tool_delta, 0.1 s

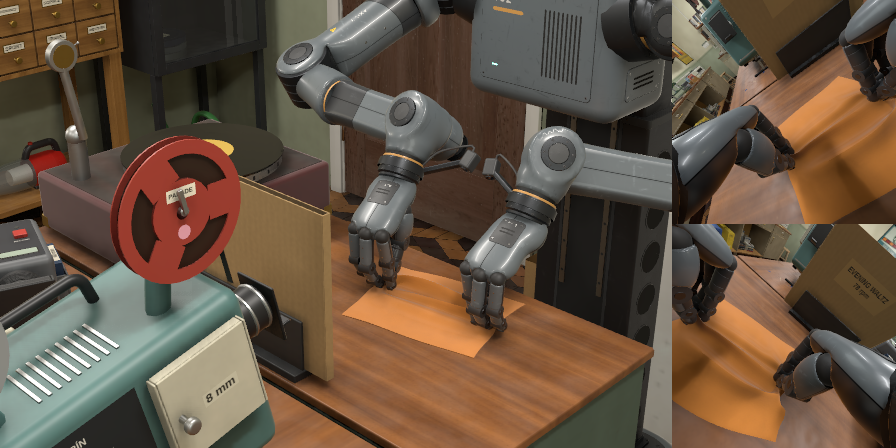R 59 704 1328, 2 100 -4, -59 -2 -81, 0, tips 17 45 122, 24 49 125, 6 51 125, -13 47 121. L 178 704 1224, -4 100 3, 66 0 75, 0, tips 17 -37 125, 24 -52 125, 6 -50 125, -13 -48 121. Camera 1584, -1 42 91, 100 2 0

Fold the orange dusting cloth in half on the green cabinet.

R501500491500500500500t506532481i498476487m500488493r499500500 L500500490500500500501t505458478i498526487m500513493r500500500
